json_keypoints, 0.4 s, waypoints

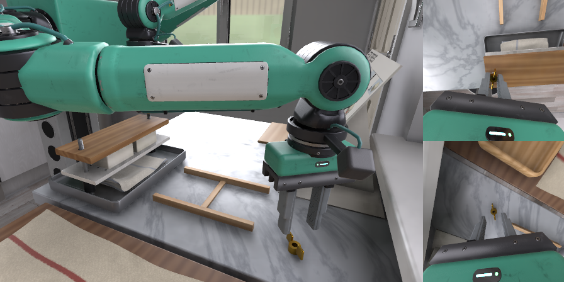R 782 -312 835, 0 0 -100, -79 -61 0, 36. L 393 -149 913, 0 0 -100, -25 -97 0, 17. Base. Camera 793 -641 1089, -39 83 -39, 90 43 1
{"right": {"points": [782.1, -312.3, 955.2, 804.2, -295.2, 835.2, 760.3, -329.1, 835.1]}, "left": {"points": [393.1, -149.6, 1033.5, 388.0, -167.0, 913.4, 397.1, -131.2, 913.5]}, "base": [0.0, 0.0, 0.000]}

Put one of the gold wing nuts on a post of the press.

{"right": {"points": [782.3, -312.4, 955.0, 804.4, -295.4, 835.0, 760.4, -329.3, 835.0]}, "left": {"points": [392.8, -149.1, 1022.4, 386.1, -171.9, 902.4, 398.0, -125.2, 902.5]}}
